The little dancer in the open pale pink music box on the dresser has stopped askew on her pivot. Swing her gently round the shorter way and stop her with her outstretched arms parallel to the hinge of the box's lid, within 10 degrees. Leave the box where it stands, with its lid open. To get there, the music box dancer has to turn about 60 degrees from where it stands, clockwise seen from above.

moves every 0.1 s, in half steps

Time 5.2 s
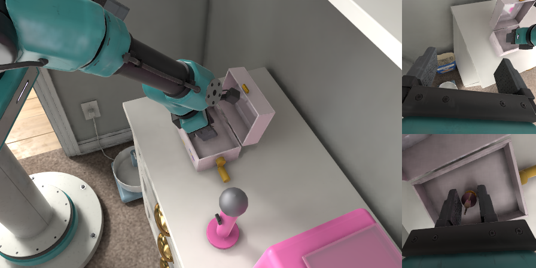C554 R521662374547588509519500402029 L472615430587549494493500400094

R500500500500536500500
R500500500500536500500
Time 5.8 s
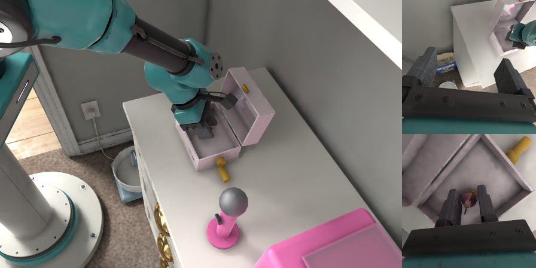C554 R521662373547588488475500403029 L472615430587549494493500400094

R500502500500536500500
R500502500500536500500
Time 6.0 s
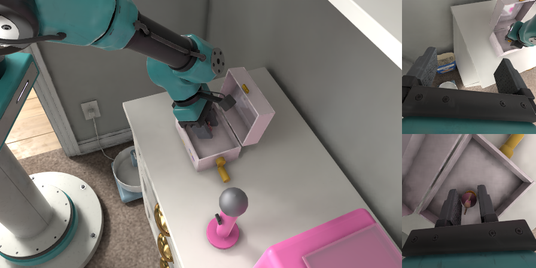C554 R521662373545587483465500406029 L472615430587549494493500400094

R498502501500536500500
R498502501500532500500
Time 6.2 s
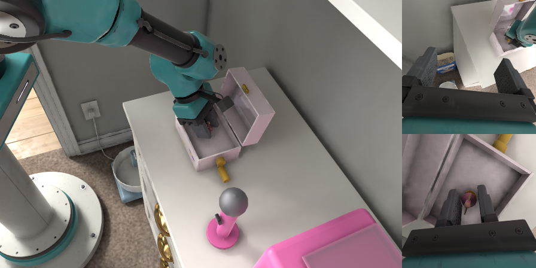C554 R521662373543587477453500412029 L472615430587549494493500400094

R500502500500530500500
R500502500501524502500
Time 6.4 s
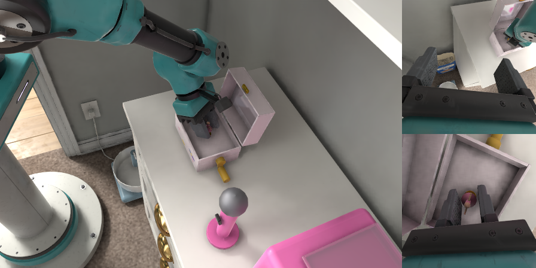C554 R521662373539587471440500420029 L472615430587549494493500400094

R501502502501518502500
R501502502500512500500
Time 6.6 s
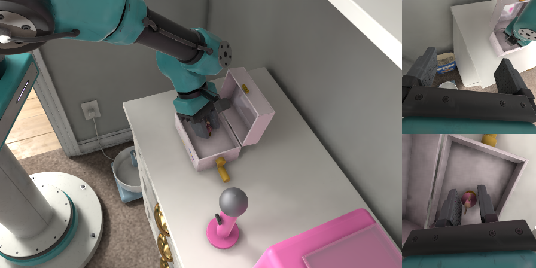C554 R521662373536588468435500424029 L472615430587549494493500400094

hold
hold
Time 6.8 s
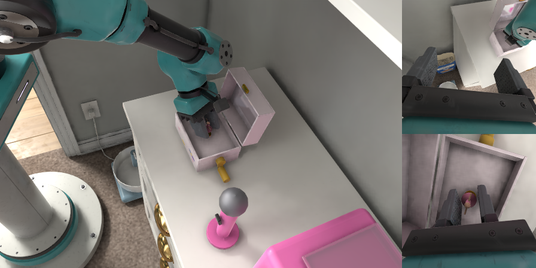C554 R521662373536588467433500426029 L472615430587549494493500400094

R501502502502500499521
hold
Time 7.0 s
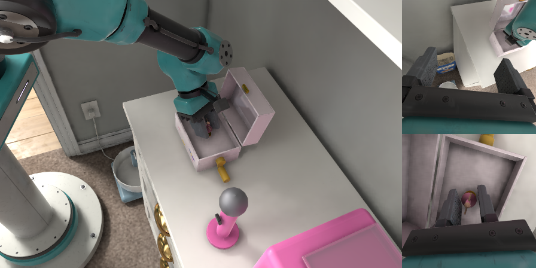C554 R521662373536588468433500426032 L472615430587549494493500400094

hold
R500500500
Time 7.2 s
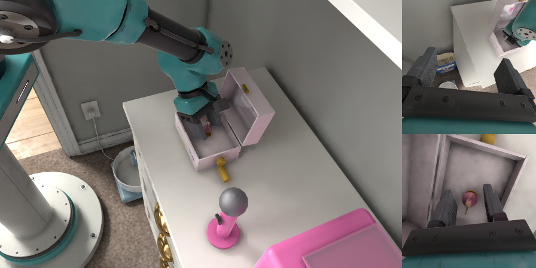C554 R521662373536588468433500426050 L472615430587549494493500400094

R498496501
R491482505
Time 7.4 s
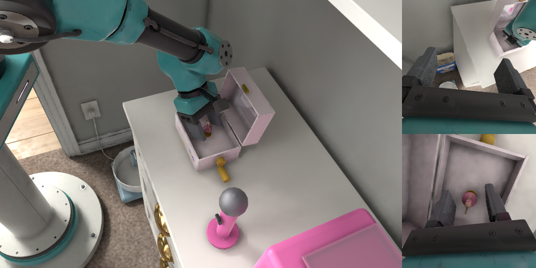C554 R521662373536588468433500426050 L472615430587549494493500400094

R486462511
R476436519
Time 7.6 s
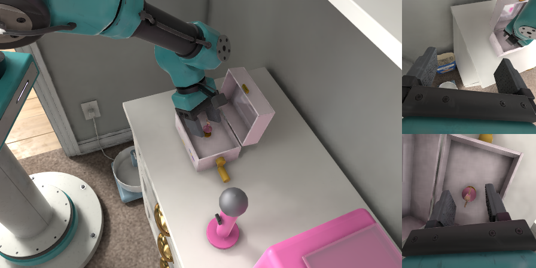C554 R520658374536588468433501426050 L472615430587549494493500400094

R467420522500500500530
R460414522
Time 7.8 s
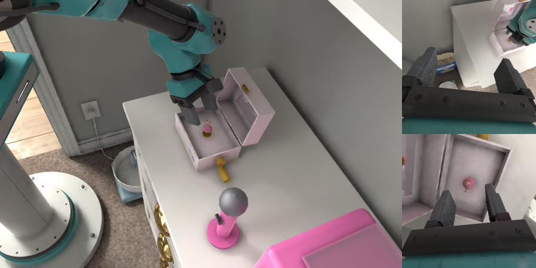C554 R517652376536588468433501426050 L472615430587549494493500400094

R458418520498500501540
R465432516
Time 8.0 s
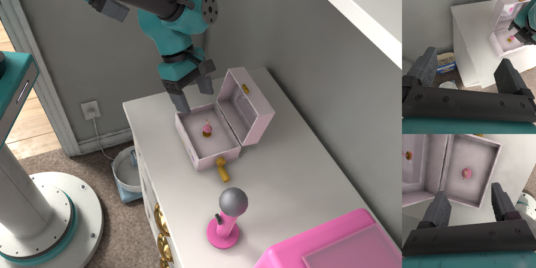C554 R511640379536587468433500426072 L472615430587549494493500400094

R476454510
R486476504
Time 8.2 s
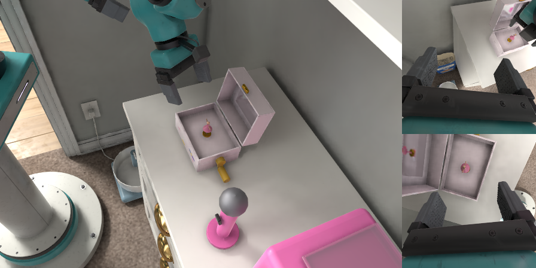C554 R508635380536587468433500426090 L472615430587549494493500400094

hold
hold
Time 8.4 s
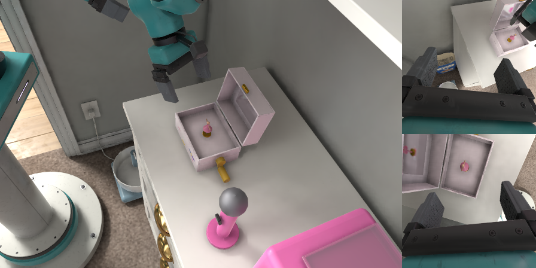C554 R508633380536587468433500426094 L472615430587549494493500400094

hold
hold
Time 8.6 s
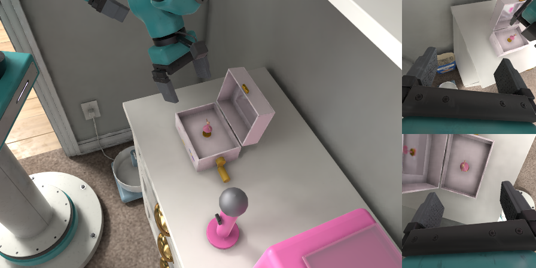C554 R508634380536587468433500426094 L472615430587549494493500400094

hold
hold
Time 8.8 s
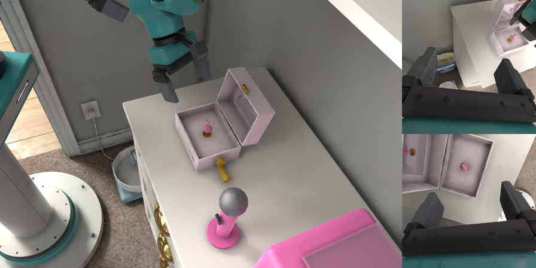C554 R508634380536587468433500426094 L472615430587549494493500400094

hold
hold
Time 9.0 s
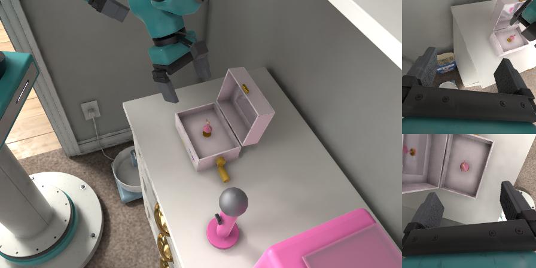C554 R508634380536587468433500426094 L472615430587549494493500400094

done
